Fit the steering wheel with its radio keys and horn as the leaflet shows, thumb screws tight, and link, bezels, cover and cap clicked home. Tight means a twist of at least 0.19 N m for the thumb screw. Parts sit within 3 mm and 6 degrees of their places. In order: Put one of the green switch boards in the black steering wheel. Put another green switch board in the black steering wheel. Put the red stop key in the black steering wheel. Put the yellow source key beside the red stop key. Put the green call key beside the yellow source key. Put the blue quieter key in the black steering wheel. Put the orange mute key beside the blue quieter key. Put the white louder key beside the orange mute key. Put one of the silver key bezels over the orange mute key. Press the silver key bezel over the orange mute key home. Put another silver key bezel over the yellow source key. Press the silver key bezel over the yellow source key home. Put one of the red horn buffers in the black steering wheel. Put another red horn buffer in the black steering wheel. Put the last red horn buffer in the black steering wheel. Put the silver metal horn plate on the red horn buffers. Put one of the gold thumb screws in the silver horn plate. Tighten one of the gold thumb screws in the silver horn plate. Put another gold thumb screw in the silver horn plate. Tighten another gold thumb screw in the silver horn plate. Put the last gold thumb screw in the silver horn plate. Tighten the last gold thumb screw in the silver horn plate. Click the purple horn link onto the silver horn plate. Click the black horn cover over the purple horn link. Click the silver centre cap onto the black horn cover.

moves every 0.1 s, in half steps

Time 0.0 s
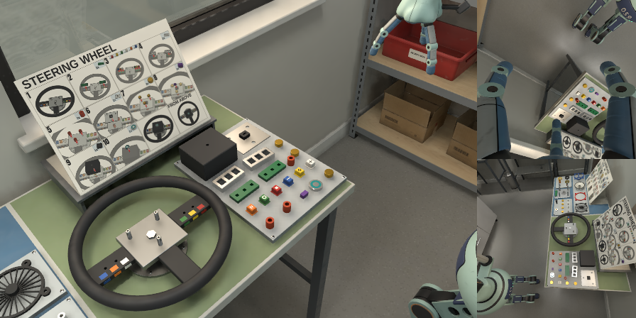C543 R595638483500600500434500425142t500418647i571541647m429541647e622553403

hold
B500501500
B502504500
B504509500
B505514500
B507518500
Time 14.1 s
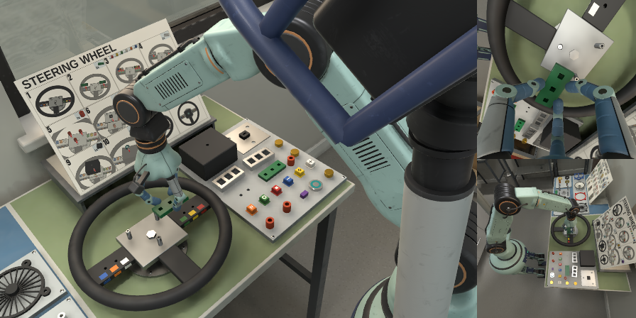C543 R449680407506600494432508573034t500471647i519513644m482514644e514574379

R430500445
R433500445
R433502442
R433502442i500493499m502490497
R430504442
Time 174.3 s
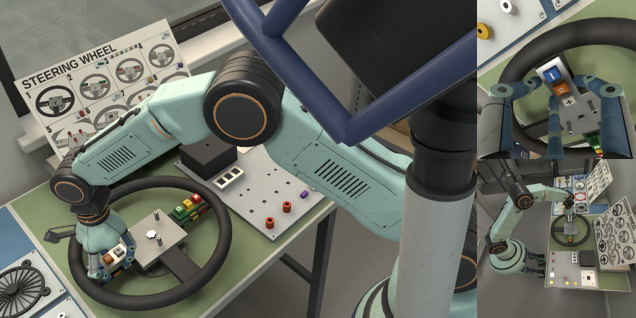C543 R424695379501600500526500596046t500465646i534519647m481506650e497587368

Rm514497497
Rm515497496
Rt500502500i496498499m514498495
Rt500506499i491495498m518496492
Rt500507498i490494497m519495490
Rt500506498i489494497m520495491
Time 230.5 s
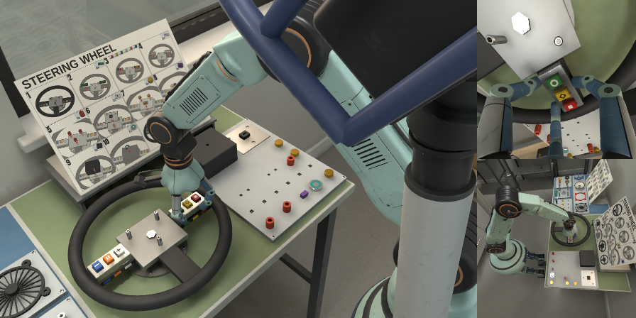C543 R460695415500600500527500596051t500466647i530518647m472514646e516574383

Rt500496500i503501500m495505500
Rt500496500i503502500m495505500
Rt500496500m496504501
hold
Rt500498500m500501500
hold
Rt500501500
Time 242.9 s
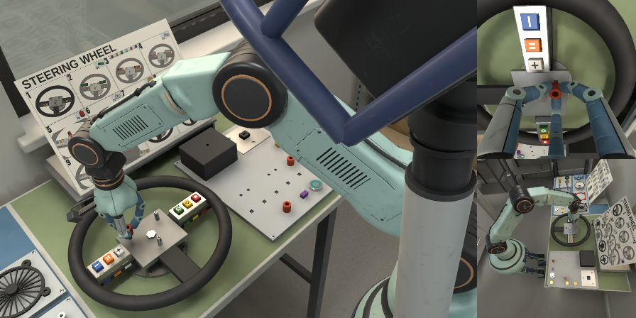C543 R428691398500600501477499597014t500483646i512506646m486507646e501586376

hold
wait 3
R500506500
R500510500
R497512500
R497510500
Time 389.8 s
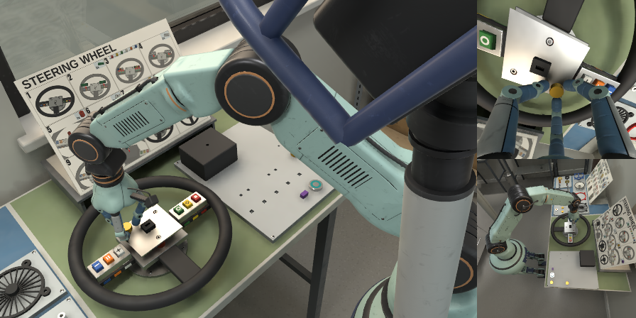C543 R428689398499600500420499440027t500478646i519510647m482511646e502585376

hold
R500498500500482500500
R500498500500464500500
R500500500500450500500
R500500500500442500500
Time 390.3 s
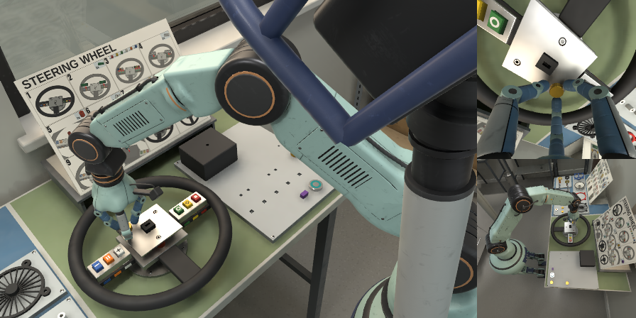C543 R428688398499600500441499419027t500478646i519510647m482511646e502585376

R500500500501438501500
R500500500501438501500
R499500499500446500500
R499500499500456500500
R500500500500476500500
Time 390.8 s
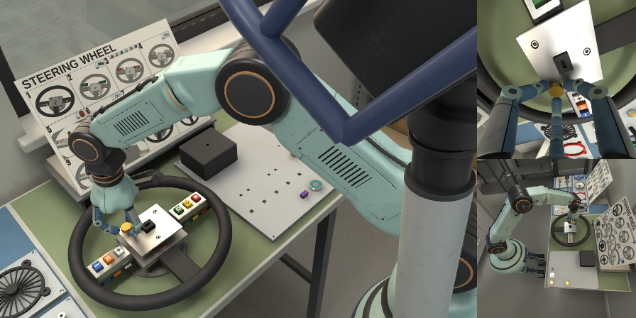C543 R428688397499600500485499401027t500478646i519510647m482511646e502584376

hold
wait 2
Rt500505500i495498500m504497500
hold
Ri495498500
Rt500501500i498499499m501500500
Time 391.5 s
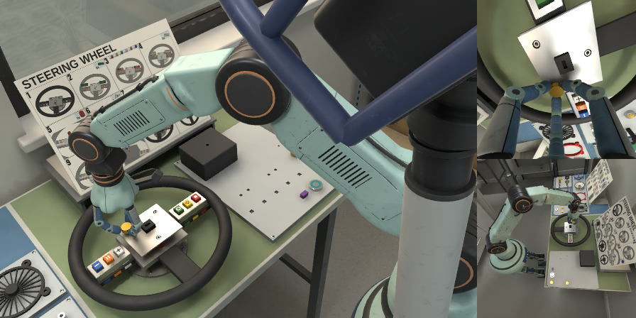C543 R428688397499600499486499401021t500481647i516509647m484509647e502584376

Rt500510495i487492492m512493493
Rt500520489i475486483m524486484
Rt500526484i468482475m531482476
Rt500525485i469482476
Ri469482477
Rt500519490i475486483m524487484
Rt500517491i477487485m521488486
hold
Ri477487486
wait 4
R500498500500516500500
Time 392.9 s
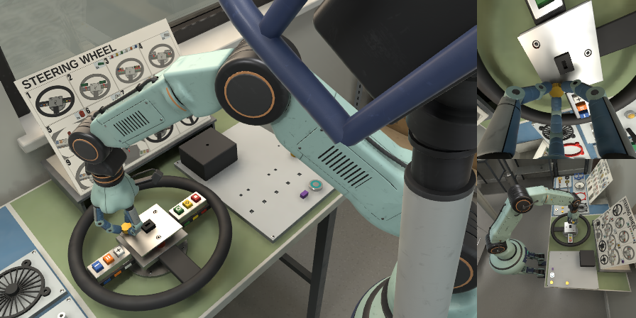C543 R428689398499600499485499401018t500483646i515508646m486508646e502585376

R500498500500532500500
R500498500500538500500
R501498499500538500500t500518490i474487483m521486485
R501498499500538500500t500521488i471486480m523483482
R501498499500538500500t500523487i467486477m524480480
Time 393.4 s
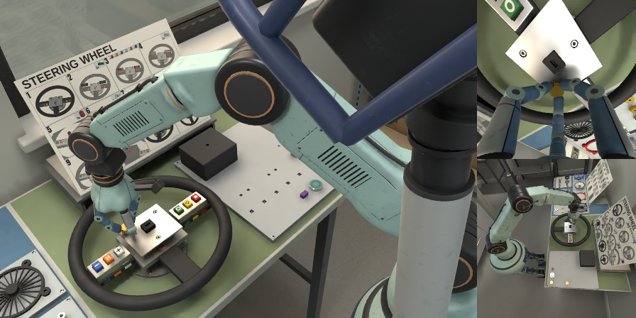C543 R428689398499600500452499412017t500483646i517505646m489511645e502585376

R501498499500524500500t500524486i466487476m525478478
hold
Ri466490477m524476479
hold
Ri465491477m523475479
hold
R500498500500504500500m523474478
R500498500500520500500
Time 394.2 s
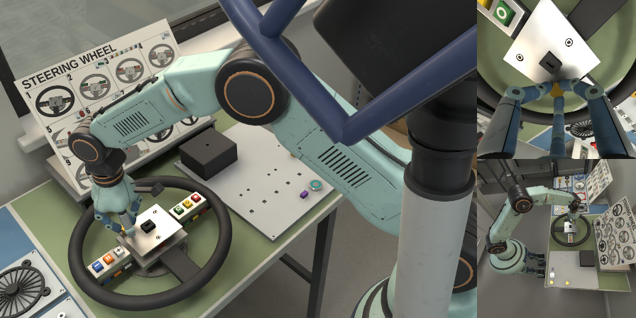C543 R428689398499600500446499416017t500483646i516505646m489511645e502585376

R500498500500538500500i464492476m522473478
R501498499499546501500
R501498499499544501500
R500498500500530500500t501524486i464494477m521471478
hold
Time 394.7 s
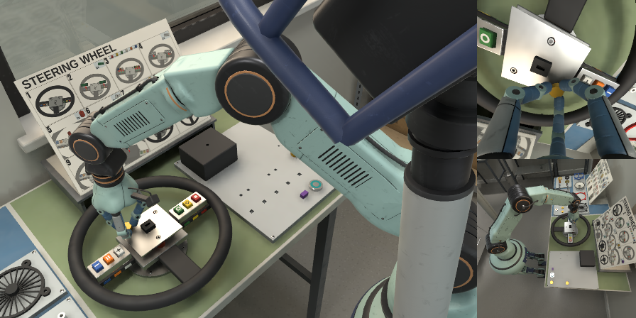C543 R428689398499600500421499438017t500483646i516504646m489512645e502584376

hold
Rt501525485i463495476m521470477
hold
Rt501525486i463496477m520469477
Rt501525486i463497477m520468477
Rt501525485
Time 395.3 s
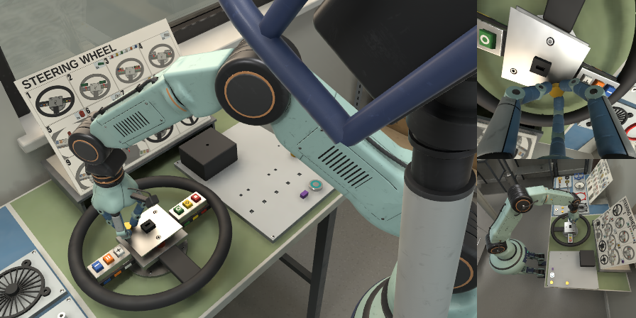C543 R428689398499600500421499439017t500483646i516505646m489511645e502584375

Rt501525485i463497477m520468476
Rt501519489i470495482m518475482
Rt500507497i490498496m507492496
R500498500t500499500i501500500m499501500
Rt500497500i502502500m497501500
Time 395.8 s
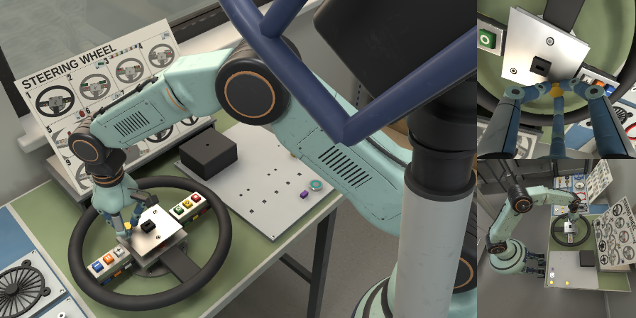C543 R428688398499600500421499439019t500482646i517505646m488512646e502584375

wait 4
Rt500501500
hold
hold
R500502500
hold
hold
hold
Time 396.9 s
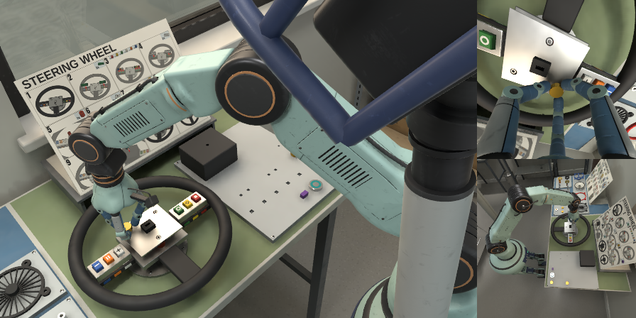C543 R428689398499600500420499439023t500480646i518507646m485513646e502584375

R500500500500484500500
R500500500500466500500
R500500500500454500500
R500500500500446500500
R500500500500442500500
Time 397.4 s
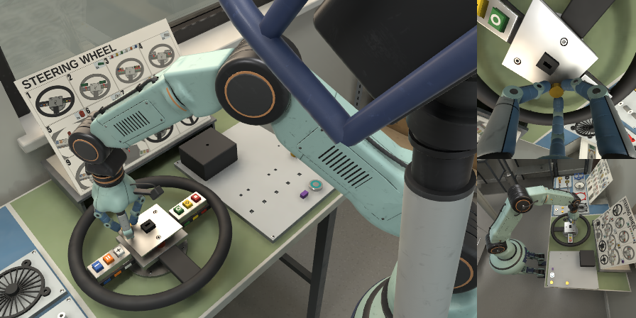C543 R428689397499600500443499418023t500480646i518507646m485512646e502584376

R500500500500442500500
R500500500500450500500
R500500500500460500500
R500500500501476501500
hold
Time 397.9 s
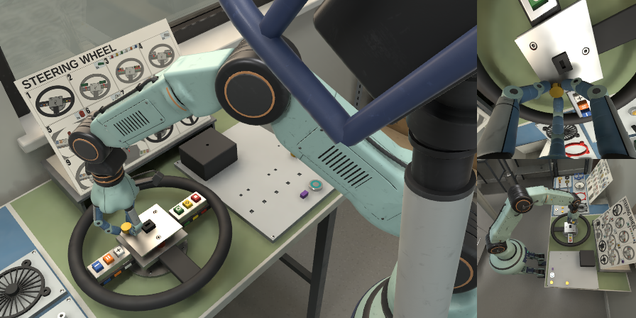C543 R428689398498600500481499402023t500480646i518507646m485512646e502584376

hold
Rt500504501i495501501m501495501
hold
Rt500499500i499503500m502496500
Rt500508495i488494493m511493493
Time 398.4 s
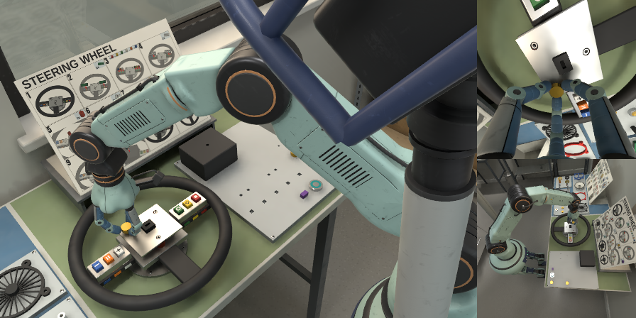C543 R428688398498600500481499402021t500481647i517508648m484510647e502584376

Rt500518490i476487484m523487485
Rt500520489i476485483m524487483
Rt500518491i478486486m521489486
Ri479486486
hold
hold
R501496499
hold
Rt500518490i478484484m523489485
Rt500521489i475483482m525487483
R501496501t500523487i473481479m528486480
Rt500524486i471481477m529485478
hold
Ri471480477m529485478
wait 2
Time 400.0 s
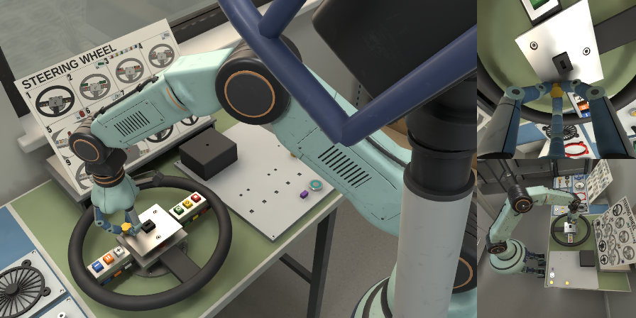C543 R428689398498600500481499402017t500483645i515507646m487510645e502584376

R501496499500516500500
R501496499499532499500
R501496499499540499500
R501496499500540500500
R501496499500542500500
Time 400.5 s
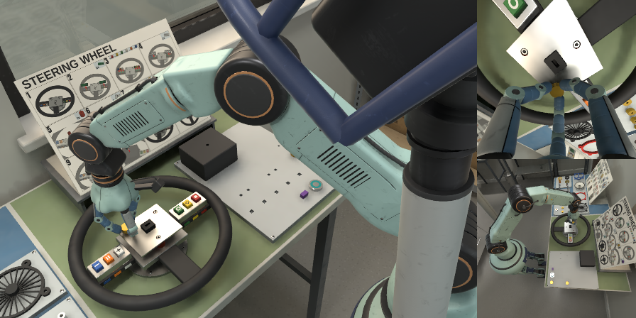C543 R428689398499600500456499410017t500483645i517504646m490512645e502585376

R503496500500538500500i469484477m525482479
R504496499500524500500i468486477m523481480
Ri467487477m521479480
hold
Ri467489477m521477480
hold
Ri466489477m520476480
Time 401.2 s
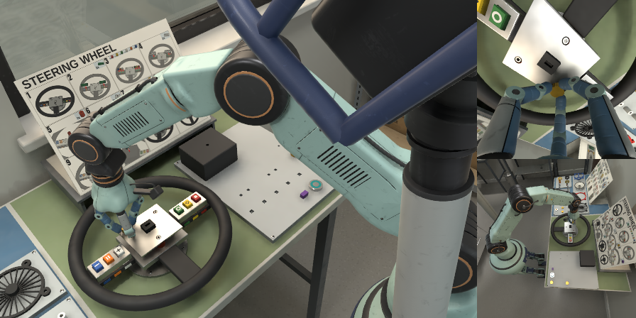C543 R428689398499600500440499420017t500484645i518502645m492513645e502585376

R503496497500502500500
R503496497500516500500
R503496497497528500500t501523486i466491477m519475480
R503496497497522500500
Rt501524486i467493478m519473479
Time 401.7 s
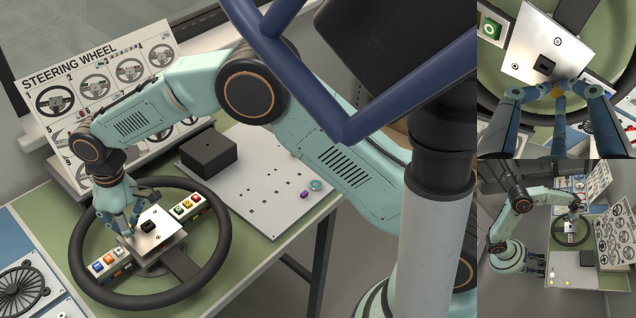C543 R428689397499600500430499429017t500484645i516501645m491514645e502585376

hold
Rt501524486i467494479m519471479
hold
Rt501524486i467495479m518470479
hold
Rt501524486i466496479m518468478
R500494500
Rt501524486i466497479m517467478
Rt501524486
Rt501524486i466498479m517466477
R499494501t501524486
Rt501524485i466499479
R499494501500510500500t502524485i465499479m517465476
R499494501500524500500t502524485i465500479
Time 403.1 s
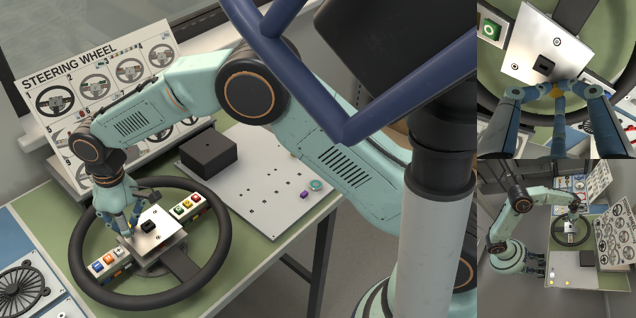C543 R428689397499600500430499429017t500483645i516502645m490513645e502585376

R500494500500528500500t502524485m517464476
Rt502524485i465501479m516464476
Rt502524486i465502480
Rt502524486m517463476
Rt502524486
Rt502524486i465503480
Rt502524485i464503479
Rt501513494i480498491m512479489
Rt500499500i500499500m501500500
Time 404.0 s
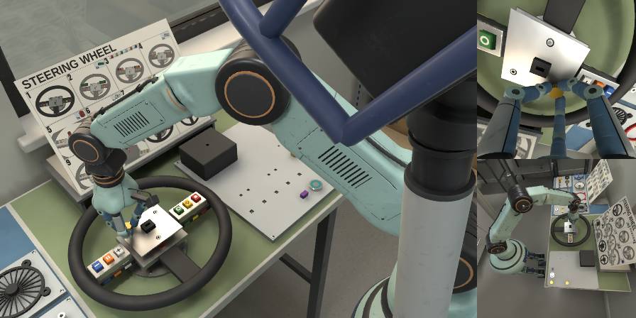C543 R428689397499600500421499439017t500483646i516501645m490514645e502584376

R499494501t500498500i502501500m498501500
Rt500497500i502503500m497501500
hold
hold
Rt500501500i499501499m499500500
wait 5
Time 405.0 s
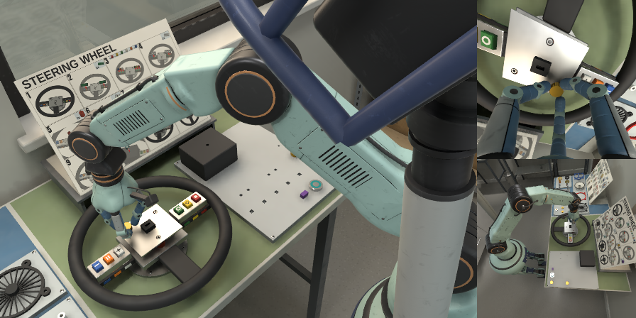C543 R428688397499600500420499439023t500481646i519504645m487515646e502584376

R500504500i499499500
hold
hold
hold
R500496500
R500490500
